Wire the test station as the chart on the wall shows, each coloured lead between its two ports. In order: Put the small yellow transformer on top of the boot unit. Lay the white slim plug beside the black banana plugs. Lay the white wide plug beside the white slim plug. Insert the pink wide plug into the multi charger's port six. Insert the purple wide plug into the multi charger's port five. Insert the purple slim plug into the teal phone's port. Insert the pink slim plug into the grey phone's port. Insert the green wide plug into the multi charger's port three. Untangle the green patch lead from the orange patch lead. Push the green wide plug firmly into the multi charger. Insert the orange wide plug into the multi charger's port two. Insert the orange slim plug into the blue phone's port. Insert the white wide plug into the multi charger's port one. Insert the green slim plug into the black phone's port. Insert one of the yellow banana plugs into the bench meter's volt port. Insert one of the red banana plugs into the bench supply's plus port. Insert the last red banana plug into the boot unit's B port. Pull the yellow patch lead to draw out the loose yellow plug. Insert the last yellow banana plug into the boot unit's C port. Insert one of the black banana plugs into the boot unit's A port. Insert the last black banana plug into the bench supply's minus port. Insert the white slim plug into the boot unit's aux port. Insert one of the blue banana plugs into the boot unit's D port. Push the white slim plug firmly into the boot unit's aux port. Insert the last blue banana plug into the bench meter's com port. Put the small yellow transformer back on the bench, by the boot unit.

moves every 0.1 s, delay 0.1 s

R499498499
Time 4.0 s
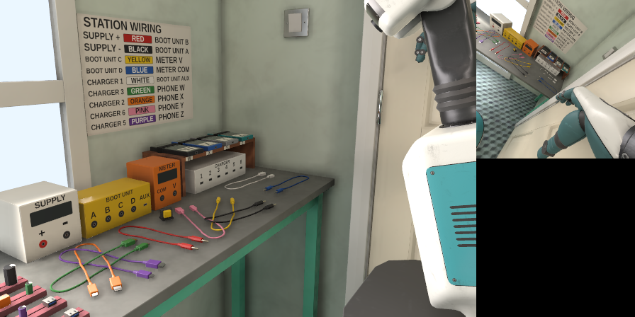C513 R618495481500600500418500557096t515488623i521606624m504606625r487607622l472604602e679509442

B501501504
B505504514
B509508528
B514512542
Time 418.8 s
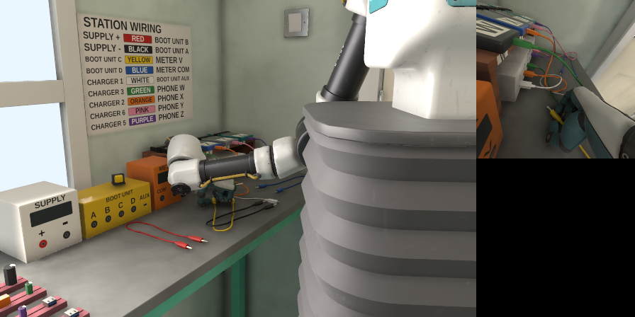C513 R483591503489595531581490558008t518530605i518562608m507544574r490540566l478539559e540536444

Rt499497501i500495500
Ri500495500
R502501499t499499502i500499500
R501497499t500503501i501497498m499500499r500500499
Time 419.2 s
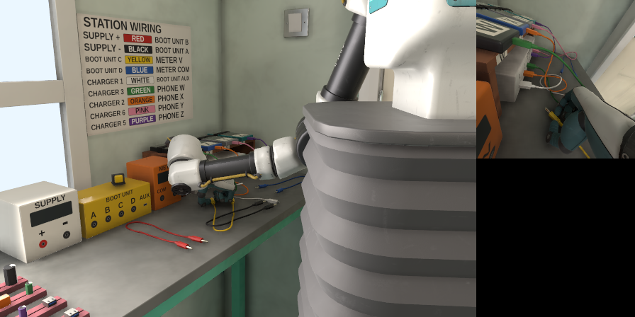C513 R483591503489595531581490558005t518530604i519556608m507544574r490540566l478539559e540536444

R501493499t500506499i501495496m500500497r500500497l501500497
R501488499t500508498i501493496
R501485499m500500497r500500497
R500485499t500503499i501496499m500500497r500500497l501501498
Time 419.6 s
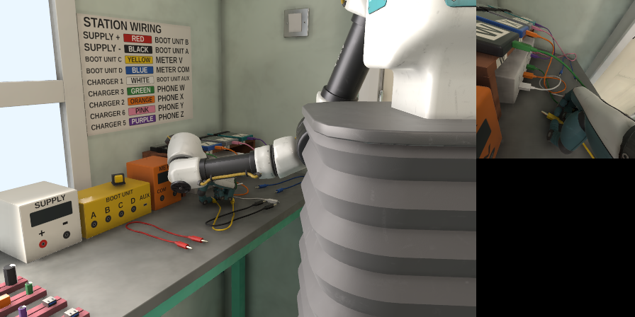C513 R483589503490595531581490558001t518533606i519554607m507544571r490540563l479539557e541536444

R500489500m500500497l500500498
R500493500i501495498m500500497r500500497l500500498
Rt500503498m500500497l500501498
Ri501494498r500501498
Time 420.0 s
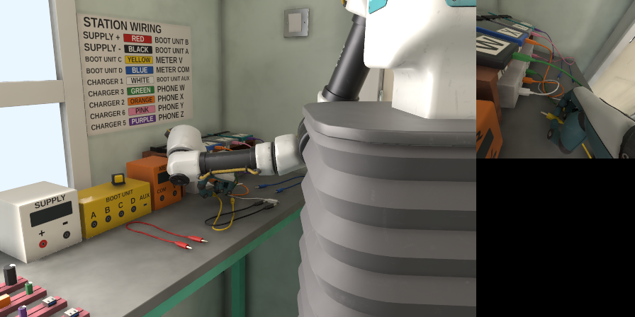C513 R483586503490595531581490558000t518534607i519555608m507544568r490540560l479539555e542536445

hold
R500498498500499500500t500505498i501493497r500501499
R498497496500496500500t500506497i501493496m500501498r499501499l500501499
R496496493500492500500i501492496r499501498l500501498
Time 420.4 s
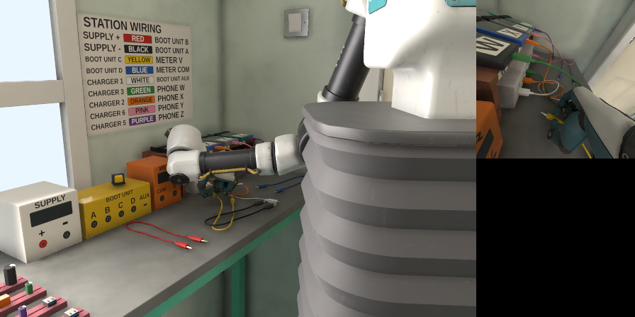C513 R483585503490595531581490558000t518534607i519554609m507544566r490541559l479541553e542536445

R493495489501485500500m500501498
R491495486501479500500r500501498
R488495486500475500500
R487494488500472500500
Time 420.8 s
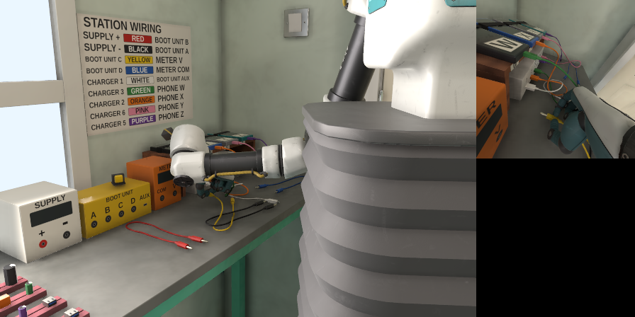C513 R480584500485594529569489572001t518534607i520554610m507545564r490542557l478542551e546538442

R487494490500471500500
R489496492500472501500t501507496i501491494m500500499
R490497494500475501500i501492495
R491497496500478501500t501508496i501491494r500501500
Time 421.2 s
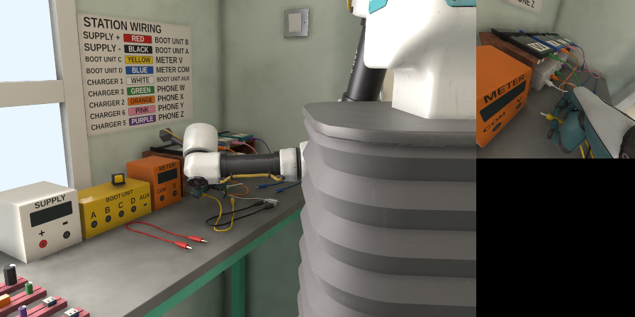C513 R475583495476595521538489592001t518534607i520554610m507545563r490542556l478542551e555539441

R493497497500484500500t500507497i500492495
R496498498500490500500
R498499499500495500500
R499499499
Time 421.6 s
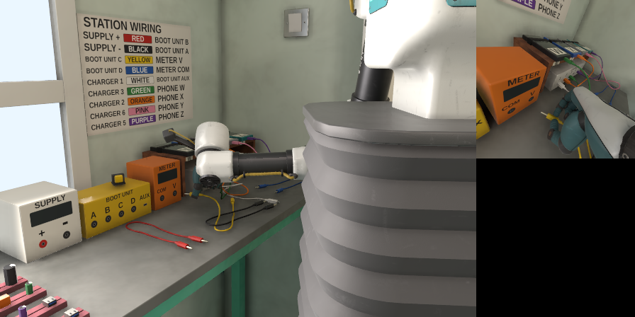C513 R472582494471595515516490598001t517534607i519554609m507545562r490543556l478542551e561539442

hold
hold
hold
hold
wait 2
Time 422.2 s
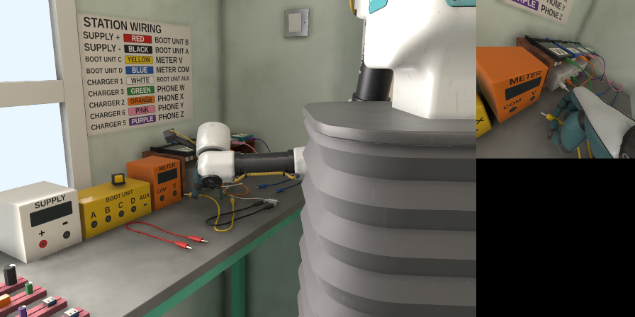C513 R472582494471595514514490598000t517534607i519553609m507545562r490543556l478542551e561539443

hold
hold
hold
hold
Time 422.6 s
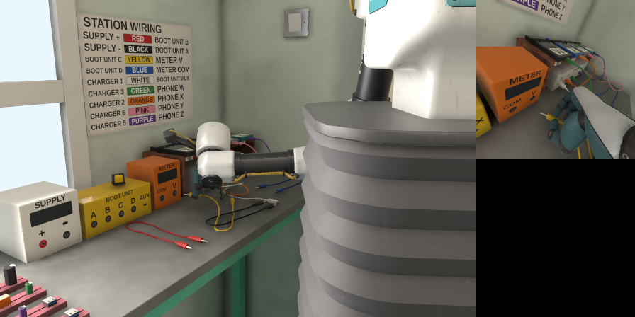C513 R472583494471595514514490598000t517534607i519553609m507545562r490543556l478542551e561539443

hold
hold
hold
hold
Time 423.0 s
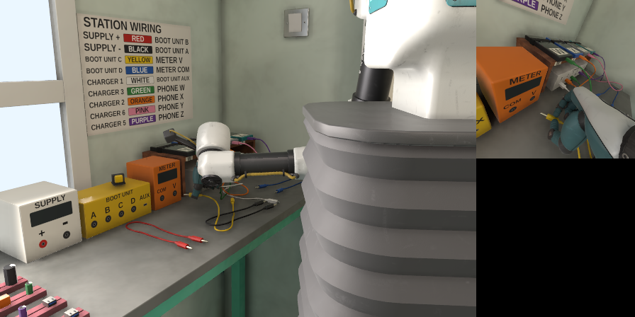C513 R472583494471595514514490598000t517534607i519553609m507545562r490543556l478542551e561539443

hold
hold
hold
hold
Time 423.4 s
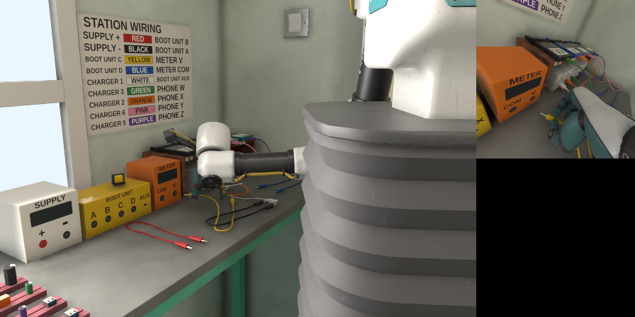C513 R472582494471595514514490598000t517534607i519553609m507545562r490543556l478542551e561539443

hold
hold
hold
hold
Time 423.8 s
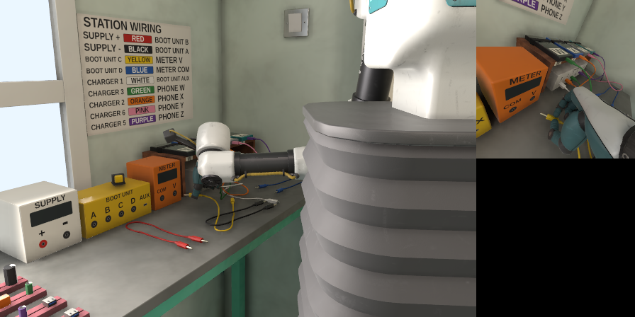C513 R472583494471595514514490598000t517534607i519553609m507545562r490543556l478542551e561539443

hold
hold
R499498500501502500500
R497498501501505501500
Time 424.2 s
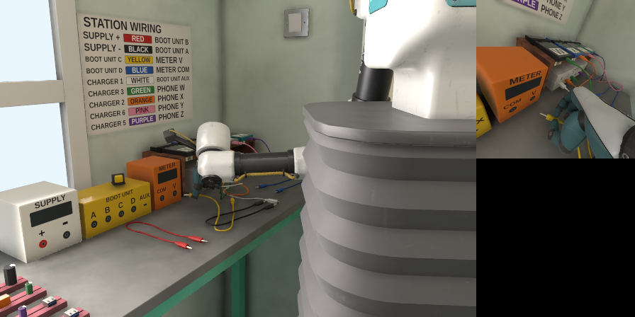C513 R472582494471595514514490598000t517534607i519553609m507545562r490543556l478542551e561539443

R494499502500510501500
R492500502500515501500
R491500503501518501500
R491500504501519501500
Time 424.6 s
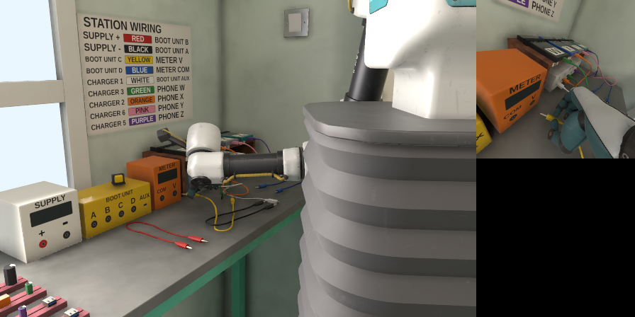C513 R470583495472594519529490595000t517534607i519553609m507545562r490543556l478542551e555539441

R491501504501518501500
R492501503501515501500
R493501503501510500500
R495501503
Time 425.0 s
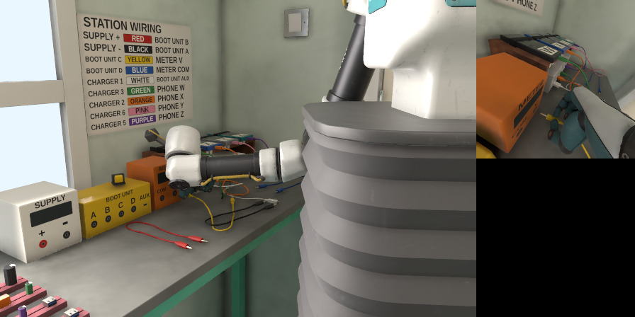C513 R467584497476593526550489586001t517533608i519553609m507545562r490543556l478542551e544538439

R497501502500501500500
hold
hold
hold
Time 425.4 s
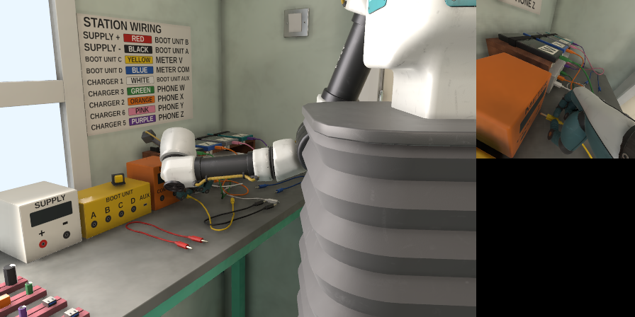C513 R466584498476593527551489585001t517533608i519553609m507545562r490543556l478542551e540537439

hold
R499497500501500501500
R497497502501501502500
R496497502
R495498502
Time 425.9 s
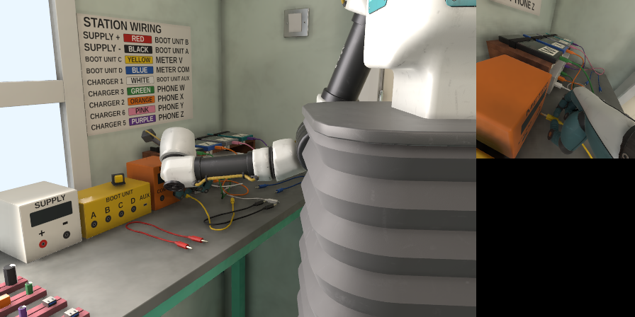C513 R465584499475593527552489585001t517533608i519553609m507545562r490543556l478542551e540537439

R495499503501501500500
R495499503501502500500
R495497502t502509495i502491494
Rt503510494i502489493
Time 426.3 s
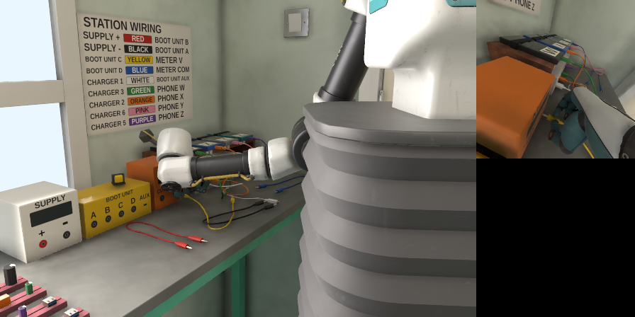C513 R464584500476593528554488584002t516533608i519554610m507545562r490543556l478542551e538536439

Rt503511494
Rt503512493i502487492
Rt503513493i500486491
Rt504514493i501486490
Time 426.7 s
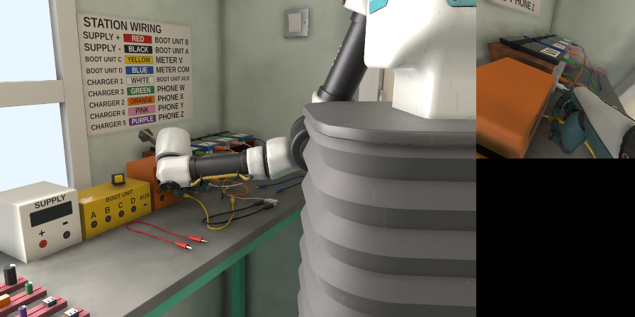C513 R463584500475593529554489583001t515534607i520554610m507545562r490543556l478542551e537536440

R501498498i502485489
R505498495500498500500
R510498492t503510494i502489492r500500499
R514498491t503508496i502492495
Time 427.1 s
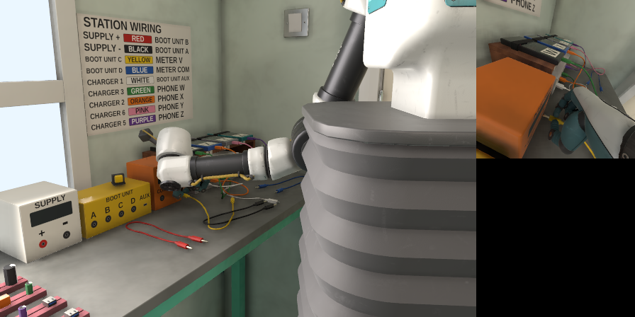C513 R464584499475593528553489584001t517533608i519554610m507545562r490543556l478542551e538536439

R514498491500496500500i501492495
R513499492499489499500
R512500493499484498500
R511501494499483498500
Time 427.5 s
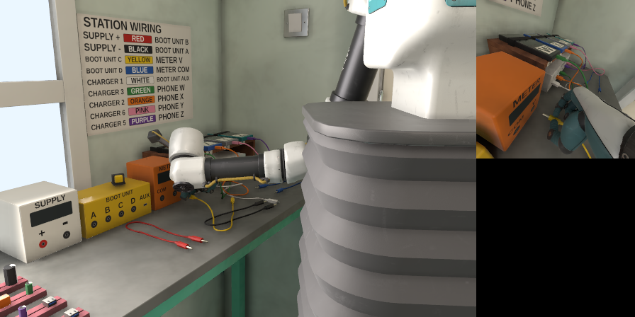C513 R469584496474593525545489589002t518533608i519553609m507545562r490543556l478542551e546538439

R511501495499483498500
R511500495498482498500
R508499495499486498500
Rt500508495
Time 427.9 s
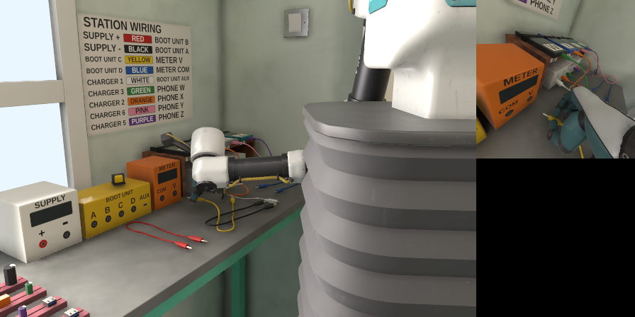C513 R473585494471594517523490597002t518533608i519553609m507545562r490543556l478542551e558539441

hold
hold
R498502499500503500500
R496505499500506500500t500507496
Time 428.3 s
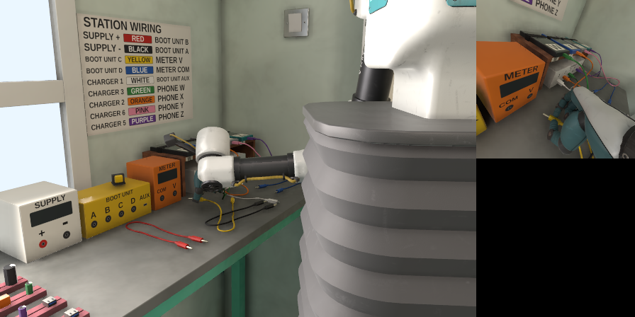C513 R474585494471594516519489598002t518533608i519553609m507545562r490543556l478542551e561539441

R495508499500508500500i501493496
R494509499500509500500m500500501r500500501
R496507498
R498504498500503500500m500500501l500500501
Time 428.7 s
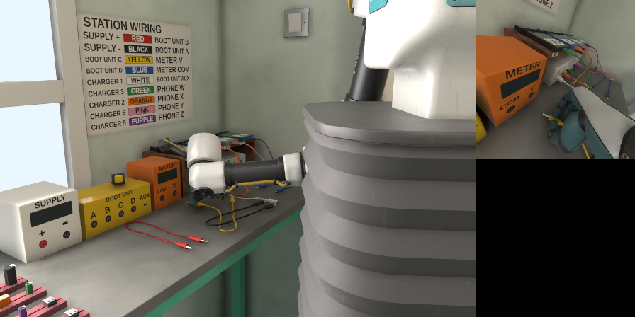C513 R472588494473594519529490595002t517533608i519553610m507545563r490543556l478542551e555540439

R500501499t501504497i501498497m500499503r500499502
Rt500500498i500505498m500499503r500499504l500499503
Rt500496500i499510498m500499509r500498507l501498504
Rt500495499i499510499m500499508l501498506
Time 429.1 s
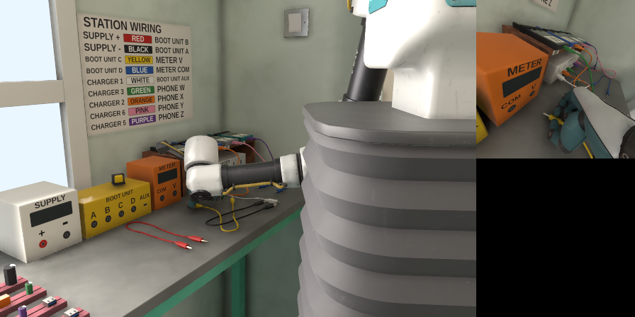C513 R471589494473595519531490595002t518533606i519556608m507544566r490542559l478541553e554540438

Rt500497500m500500506r500500504
Rm499500503r500500502l500499504
Rr500500502l500500502
R501499499500501500500m500500501l500500501
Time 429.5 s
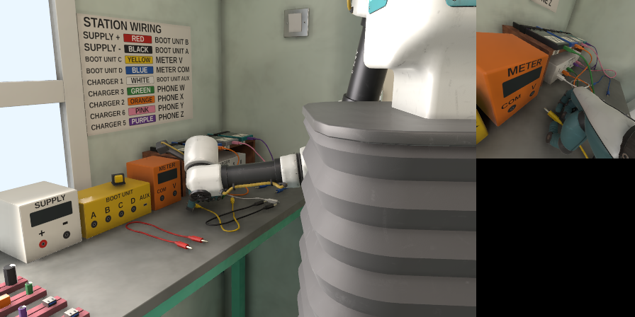C513 R471589494473595519531490595010t518529607i518565607m506543574r490541565l479539559e554540438

R502501497499505498500
R503503495499509497500
R502504495499508497500
R501505497
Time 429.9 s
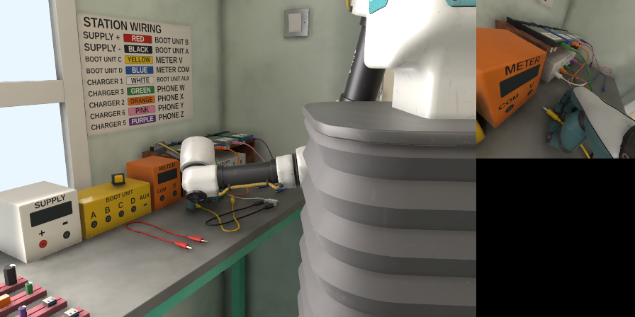C513 R472590493477595520537490592010t518529607i518565607m506543574r490541566l479539560e551540437

R500503499
hold
hold
Rt500498501
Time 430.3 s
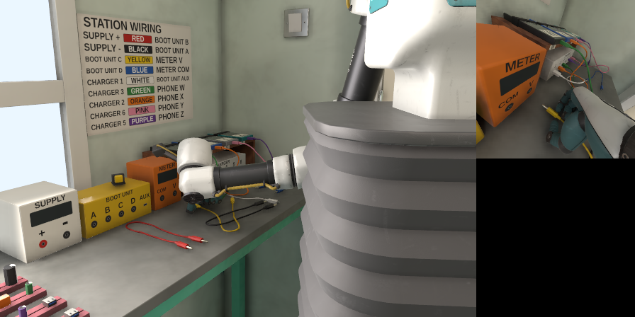C513 R472591492478596520539490592009t518530605i518565607m506543574r490541566l479539560e550539437

Rt500504501i500495500
hold
R501502499t500503501
Rt500502501i501495500
Rt499501501
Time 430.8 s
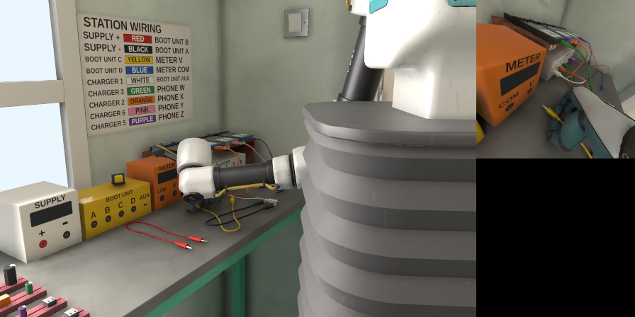C513 R472591492478596520539490592003t518534605i518560608m506543574r490541566l479539560e550539437

Rt499497501i500495500
Rt499498501i500499500
Rt499501499i500498498m500500499r500500499l500500499
Rt500505498i501496497m500500497r500500497l500500497
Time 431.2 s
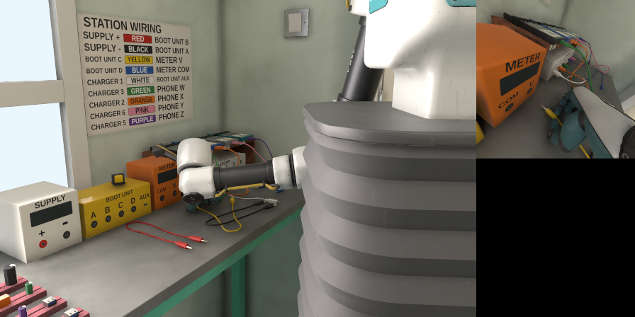C513 R472591493478595520539490591002t518534605i519557608m506543574r490541566l479539560e550539437

Rt500506498i501494497l501500497
R501499500m500500497r500500497
R501496500t500506498i501493497m500500497r500500497l501501498
R501492500t500507498m500500497l501500498
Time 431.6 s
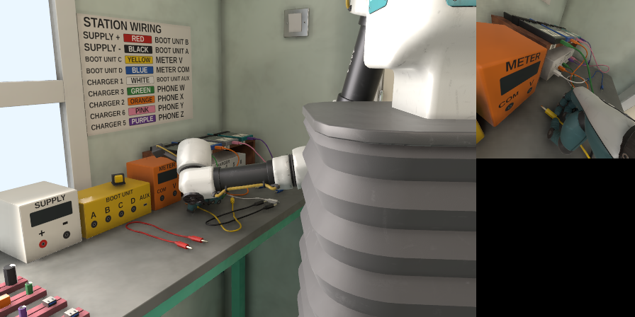C513 R472591493478596520539490591000t518535605i519556607m507543571r490541562l479539557e550539437

R501488499t501505499i501495498m500500497r500500497l500500498
R501486499500497500500t501502500i501497499m500500497l500500498
R501487501500493500500t501502499m500500497r500501497
R501488502500489500500l500501499
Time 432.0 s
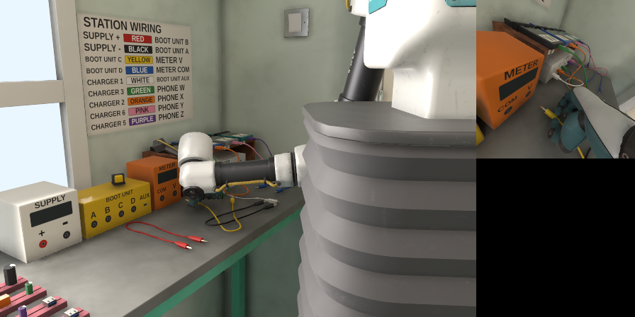C513 R473588493478596519537490592000t518535606i519556608m507544567r491541559l479540554e551540437

R501490503500487500500i500497498m500501498r499501499l500501499
R501492502500488500500
R501493501501491500500
R500495500
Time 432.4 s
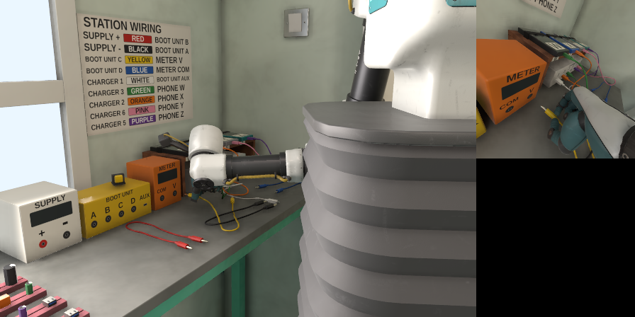C513 R473584494475596516522490597000t518535606i519556608m507544565r490542558l479541553e557539441

R500497500500498500500
R499498499
hold
hold
R496498501500502500500
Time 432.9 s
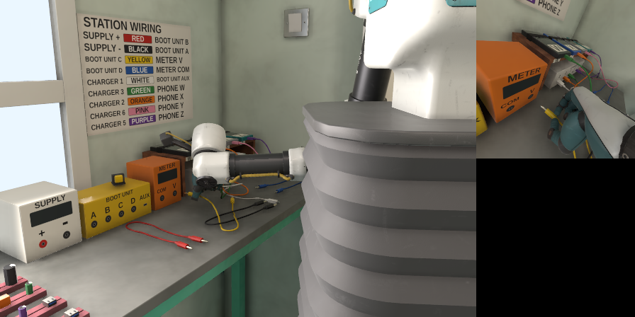C513 R473584494475596515519490598000t518535606i519556608m507545565r490542558l479541553e558539441

R492499503499504499500
R487500505499508498500
R485502506498510497500
R487502506499508497500
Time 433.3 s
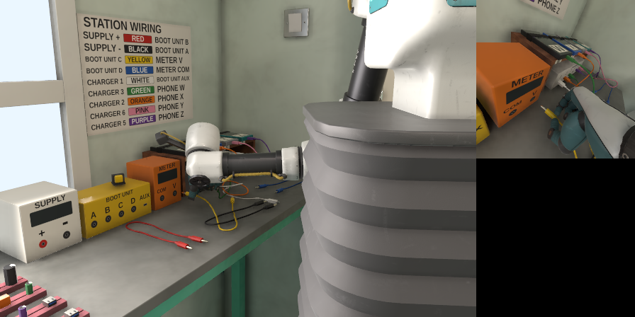C513 R471584495477596515524490597000t518535606i519556608m507545565r490542558l479541553e553539441

R491502504
hold
R499499500
hold
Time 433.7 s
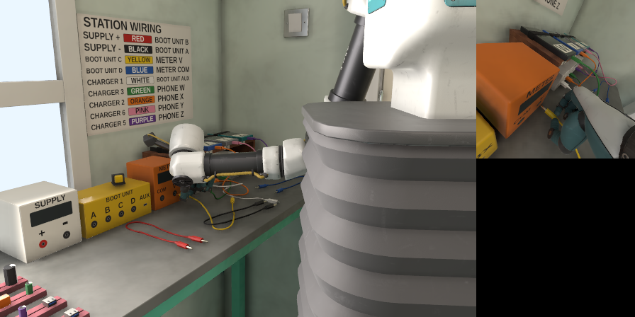C513 R467586497481597516531491595000t518535606i519556608m507545565r490542558l479541553e545538441

hold
R499498500
R498497501499501500500
R496497502
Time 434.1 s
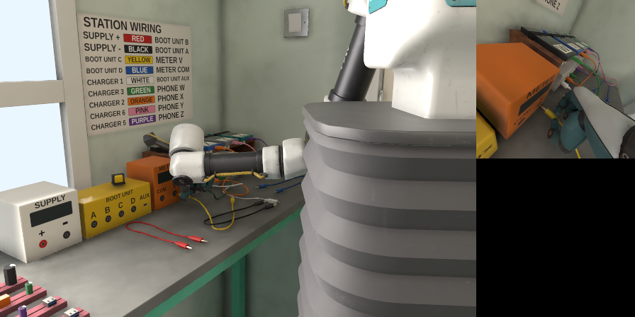C513 R466585497480597516531491595000t518535606i519556608m507545565r490542558l479541553e545538441

R496498503
R495499503500501499500
R495498502500502500500
R496498501
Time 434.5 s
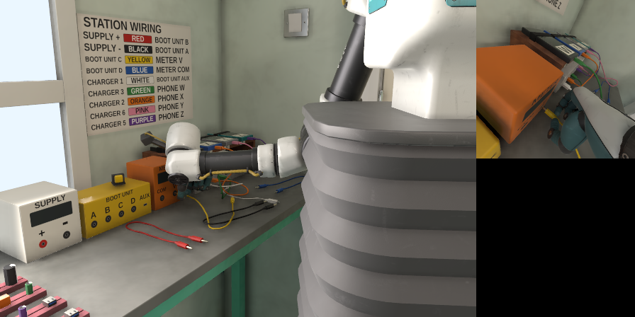C513 R465585499481597515532491594000t518535606i519556608m507545565r490542558l479541553e543537442

Rt500505499i501495498r500501500
Rt501505498r500501499l500501499
Rt501506498i501494497m500500499
Rt501507497i501493496r500501498l500501499
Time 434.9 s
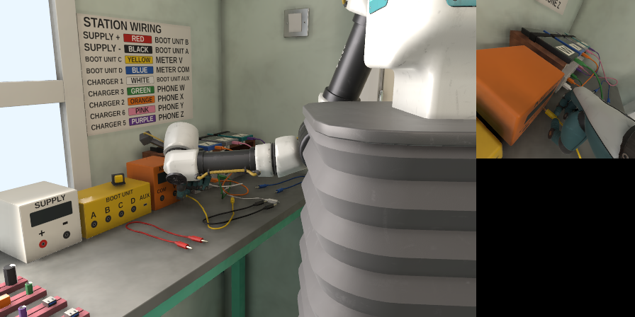C513 R464585499481597515533492594000t517535606i519556608m507545564r490542557l478541552e541537442

R497498500501501500500t502511495i502490494r500500499
R495498502t502514493i503487492
R493498503500502500500
R492498503t503514492i503486491m500501499r500501499
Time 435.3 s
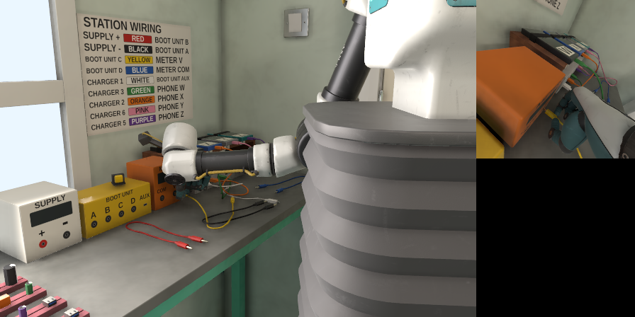C513 R464585499482597516534491594000t517536606i518556608m507544564r490542556l478542551e541536442

R491497503500501500500
R490497504
R491497504501501501500
hold
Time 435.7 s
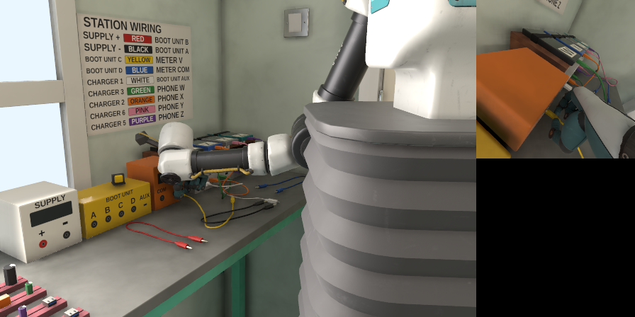C513 R462585500482597516536491593000t516536606i519556608m507545563r490543556l478542551e537535442

R494497502
hold
hold
R497497500t502507497i501493496
R500497498t500501500i500499500
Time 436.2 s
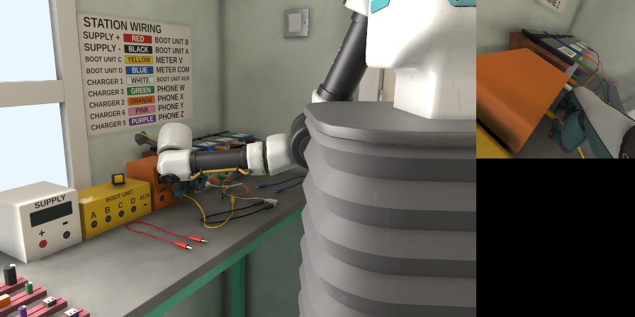C513 R462585500482597517537491593000t516536606i519556608m507545563r490543556l478542551e537535442

Rt500498500i500502500
R501496498t500495501i500504500
R501492497t500495500i499505500
R504486496t500500499i500500499
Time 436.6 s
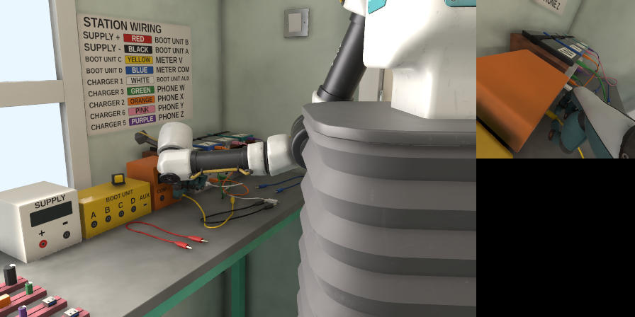C513 R462585500481597517536491593005t516533606i518559609m507545563r490543556l478542551e538536442

R509482491500497500500t501497499i499506499m500499505r500498504l500498503
R514480485500493500500t501498500m500498507r500499503l500499503
R514481480500483500500t501497501m500498507r500498507l500499504
R511483478500474500500i500501500m500500506r500499504
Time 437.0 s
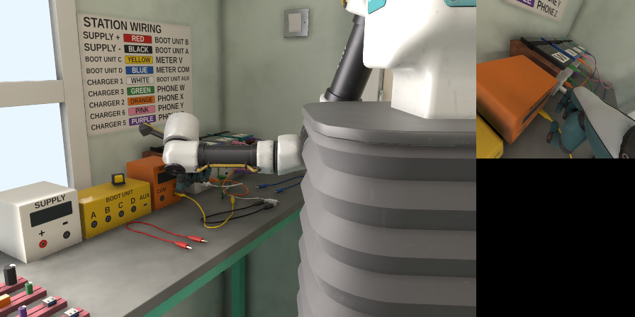C513 R465578496481597516531491595010t517530606i518565608m507544568r490542559l478541554e543537442

R508487478500469500500m500500504r500500504
R506489479500468501500m500500503r500500502l500500502
R504491481500468501500r500500502
R503492482500468501500r500500502
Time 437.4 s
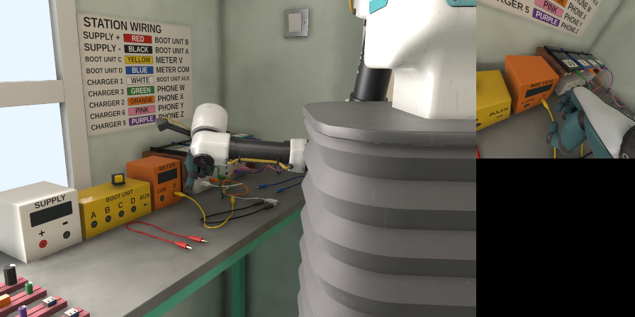C513 R468574488476597507491491599010t517529606i518565608m507543573r490541564l478540557e559539443

R502493483500467501500r500500502l501500501
R501494483500467501500r500499501l501499502
R500495483500468501500l501500501
R500496483500468501500l500499501
